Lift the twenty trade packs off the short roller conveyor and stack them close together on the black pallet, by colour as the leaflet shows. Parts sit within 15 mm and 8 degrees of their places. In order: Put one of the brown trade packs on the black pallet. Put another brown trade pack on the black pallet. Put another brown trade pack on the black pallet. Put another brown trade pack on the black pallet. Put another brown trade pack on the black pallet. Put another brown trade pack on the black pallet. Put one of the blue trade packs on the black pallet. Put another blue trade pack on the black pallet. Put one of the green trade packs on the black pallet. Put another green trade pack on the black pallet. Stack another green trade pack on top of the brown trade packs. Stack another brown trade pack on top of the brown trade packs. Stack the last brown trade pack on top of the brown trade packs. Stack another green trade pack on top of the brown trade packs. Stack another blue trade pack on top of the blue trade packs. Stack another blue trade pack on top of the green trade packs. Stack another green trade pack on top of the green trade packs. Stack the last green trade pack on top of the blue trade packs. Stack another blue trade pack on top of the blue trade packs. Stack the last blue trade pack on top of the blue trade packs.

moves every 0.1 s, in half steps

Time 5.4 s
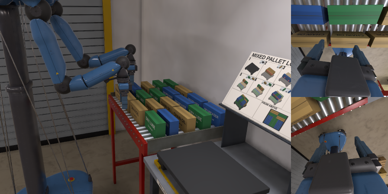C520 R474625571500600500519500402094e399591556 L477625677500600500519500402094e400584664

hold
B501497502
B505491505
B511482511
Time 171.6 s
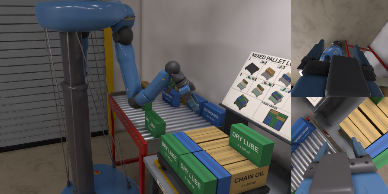C520 R568616548555583496486505401076e490622584 L348657783500600500591500542094e380616712

R478518606502462500500
R482518607502462502500
R486518609502462502500
R489520612502462502500
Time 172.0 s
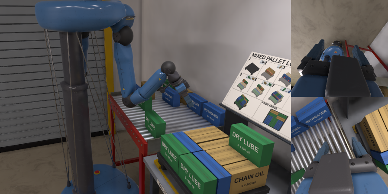C520 R563620571553584512514505401076e481625593 L348657783500600500591500542094e380616712

R491520610502464504500
R494520608500464504500
R493520610500464504500
R491518610500464504500
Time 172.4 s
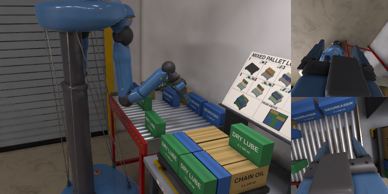C520 R561624595546585524540504408076e475625597 L348657783500600500591500542094e380616712

R488516609500464502500
R486514609500464502500
R484514609500464502500
R482516607500464502500
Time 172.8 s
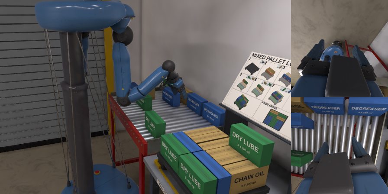C520 R557628619537587534563504422076e472625598 L348657783500600500591500542094e380616712

R478516606500466502500
R476514608500466502500
R472512607500466502500
R470512605500466502500
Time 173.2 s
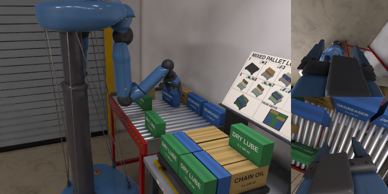C520 R551631642526588541580504441076e473625598 L348657783500600500591500542094e380616712

R466512605500466500500
R464510605500466500500
R462508602500466500500
R458508602500468500500
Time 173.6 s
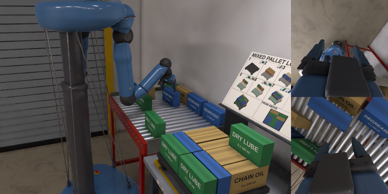C520 R543633664515588545593503463076e477625601 L348657783500600500591500542094e380616712

R456506602500468500500
R452506601500468500500
R450506599500468500500
R448504599500468500500
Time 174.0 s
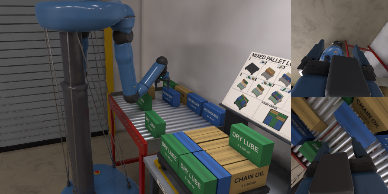C520 R532634686505588546599502486076e482624608 L348657783500600500591500542094e380616712

R448504599502468498500
R447504597502468498500
R447504595500470500500
R449504595500470500500
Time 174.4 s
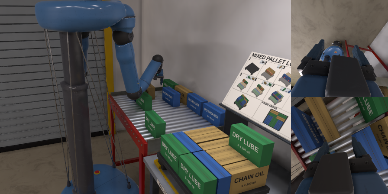C520 R520635707495588546600501509076e485622618 L348657783500600500591500542094e380616712

R454506589502472500500
R456504584502474500500
R462504572500476498500
R467504561500480498500
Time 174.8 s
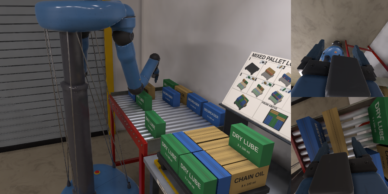C520 R511637723487589544596500528076e487618630 L348657783500600500591500542094e380616712

R472502549502484500500
R478504538502488500500
R488516521500492500500
R495530507
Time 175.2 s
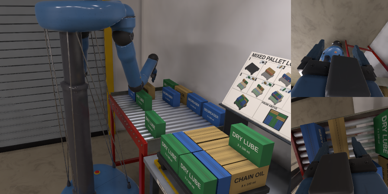C520 R507639730483588544593500536076e488616636 L348657783500600500591500542094e380616712

R500534502
R500532500
R500524498
R500518498
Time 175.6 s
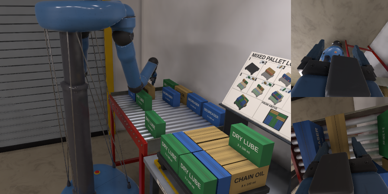C520 R506646730483588544593500536076e487617634 L348657783500600500591500542094e380616712

hold
R502502500
R502500500500500500460
R500500500500500500460
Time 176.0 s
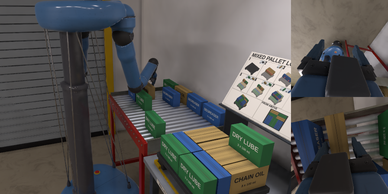C520 R507647730483588544593500536076e487617634 L348657783500600500591500542094e380616712

R500500500500500500460
hold
R500498500500500500460
R500498498500500500460
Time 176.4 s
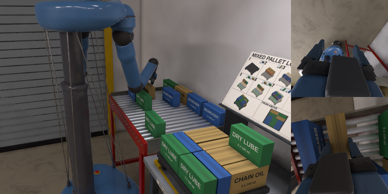C520 R507647730483588544593500536055e487617634 L348657783500600500591500542094e380616712

R500498498500500500490
R500498500500500500490
R500498500500500500490
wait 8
R498488500
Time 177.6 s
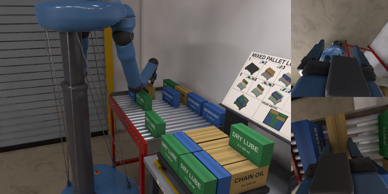C520 R507647730483588544593500536055e487617634 L348657783500600500591500542094e380616712

R500476498
R505464494502500500500
R510454487504500502500
R519444478506500503500
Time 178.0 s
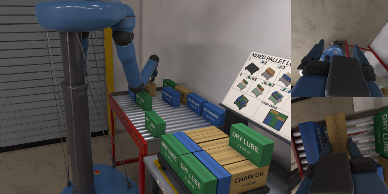C520 R508638729482587545593501536055e488616634 L348657783500600500591500542094e380616712

R523436472506498503500
R528432465506500505500
R533430459507502505500
R540438446508508503500
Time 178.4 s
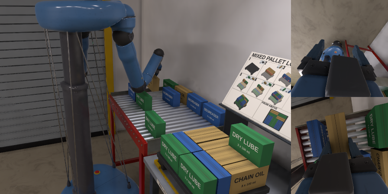C520 R515624720480585550594501535055e492616633 L348657783500600500591500542094e380616712

R546448433506516503500
R552462419504524502500
R554474412504530502500
R557484406502534502500
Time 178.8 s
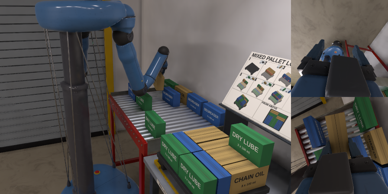C520 R527616702489583555599502516055e494619625 L348657783500600500591500542094e380616712

R559492406502536500500
R557498404502538500500
R556502402500538500500
R556504402500538500500
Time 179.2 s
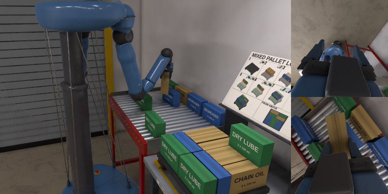C520 R540616681505582557599502488055e491622613 L348657783500600500591500542094e380616712

R554502401500540502500
R550500399500540502500
R546500399500538500500
R546500399502538500500
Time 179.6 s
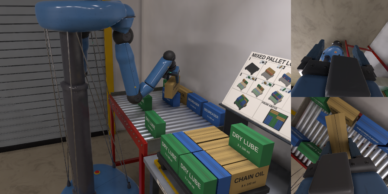C520 R551617659520582553591503460055e487624605 L348657783500600500591500542094e379616712

R544500398502540500500
R540500394500540500500
R539500392500540500500
R535498391502540500500
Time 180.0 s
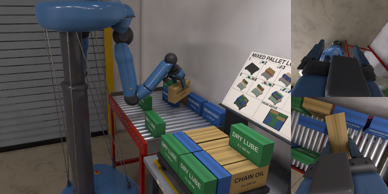C520 R560617636535582546575504434055e483625600 L348657783500600500591500542094e380616712

R531498391502538500500
R529496391500538500500
R525494388500540500500
R519494387502540500500
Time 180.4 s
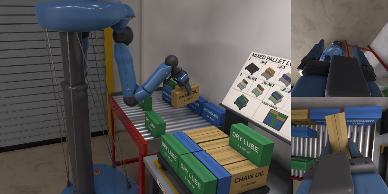C520 R566616612547581535553506416055e482625597 L348657783500600500591500542094e380616712

R513492387502538498500
R507490386502536498500
R503490386502536500500
R497490387502538500500
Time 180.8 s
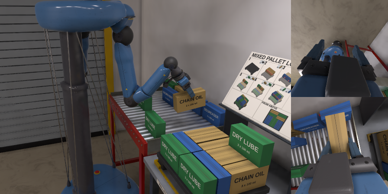C520 R568615587555581523529507404055e483625594 L348657783500600500591500542094e380616712

R493488386502536500500
R491488386502536500500
R491488386502538500500
R493490388500540500500
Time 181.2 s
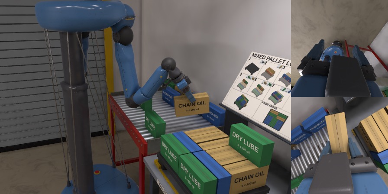C520 R566612562559580508501509400055e486624589 L348657783500600500591500542094e380616712

R498490393500540500500
R501490403500538500500
R506488412500538502500
R511490421500540502500
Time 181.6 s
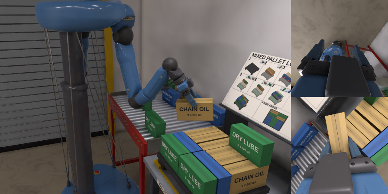C520 R567610542558581491472509404055e491622583 L348657783500600500591500542094e380616712

R514492429500540502500
R519494440500538504500
R524494448500538504500
R529494457500538504500
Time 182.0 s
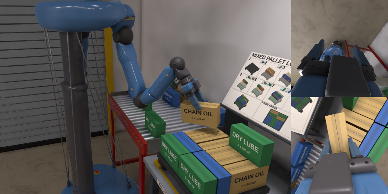C520 R572610529550583475445508417055e498619578 L348657783500600500591500542094e380616712

R534496468499538506500
R537496476501538508500
R538496480501538508500
R538498482501536506500
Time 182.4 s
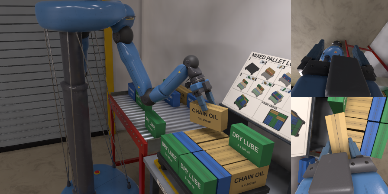C520 R580610524535586463423504436055e508615576 L348657783500600500591500542094e380616712

R538498484501534506500
R536498486501532506500
R532498488502530504500
R525500489502524504500
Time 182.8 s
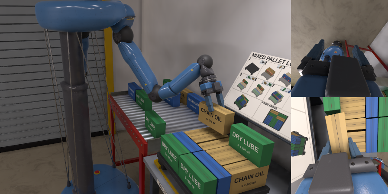C520 R588610520521588457410501456055e518609574 L348657783500600500591500542094e380616712

R523502491502518502500
R519508490502512500500
R515514490502506500500
R507510493
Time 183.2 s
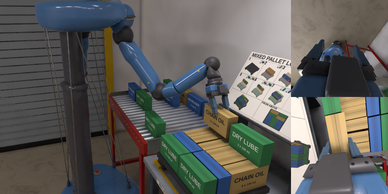C520 R592613518517589457407500464055e523606573 L348657783500600500591500542094e380616712

hold
hold
hold
hold
R502502502
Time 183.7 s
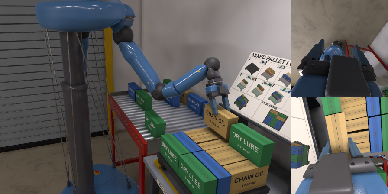C520 R592613518517589457407500463055e523606573 L348657783500600500591500542094e380616712

R506510501
R506514499
R506516497
R504514496498500500500
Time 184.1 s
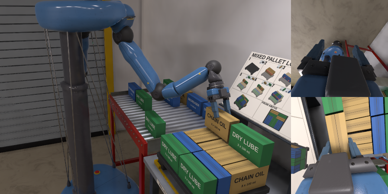C520 R594617517517588457407500463055e522606573 L348657783500600500591500542094e380616712

R502512498
R500508500
R500504500
hold
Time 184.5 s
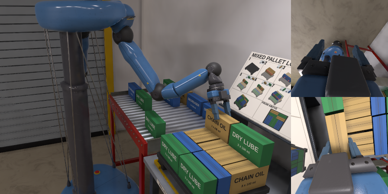C520 R594619517517588456407500463055e522607574 L348657783500600500591500542094e380616712

R500500500500500500500
hold
hold
R500502500500500500515
R500502500500500500506
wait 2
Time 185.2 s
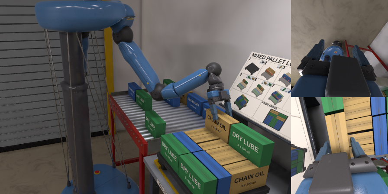C520 R594620517517588456407500463070e522607574 L348657783500600500591500542094e380616712

R500498500
R498492500
R498486500
R500482500
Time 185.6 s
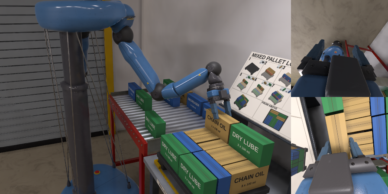C520 R594618517517588456407500463061e522606574 L348657783500600500591500542094e380616712

R500478500
R500476500
R500472500
R502466500
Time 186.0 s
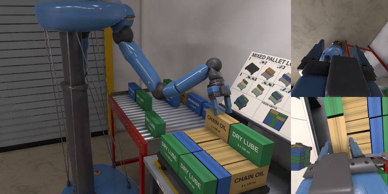C520 R594613517517588456407500463061e524605573 L348657783500600500591500542094e380616712

R502466500
R500472500
R500482500
R500492498
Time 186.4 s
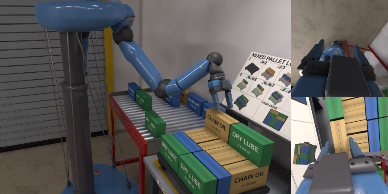C520 R594607517517588456407500463061e526602571 L348657783500600500591500542094e380616712

hold
hold
hold
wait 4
R499498506500496500515
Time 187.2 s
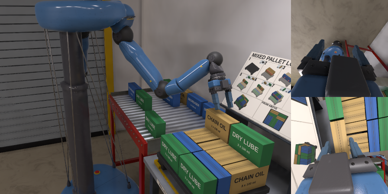C520 R594607517517588456407500463061e527602571 L348657783500600500591500542094e380616712

R499496510500490500500
R496496516498482500500
R496498520498478500500
R495498526498472498500
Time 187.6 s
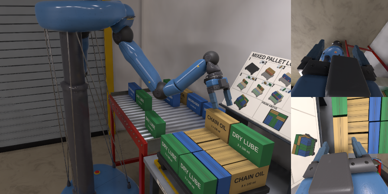C520 R594606521524588458413500450076e524604573 L348657783500600500591500542094e380616712

R495500530498466498500
R495500530498464500500
R494500532498464500500
R494502536498464498500
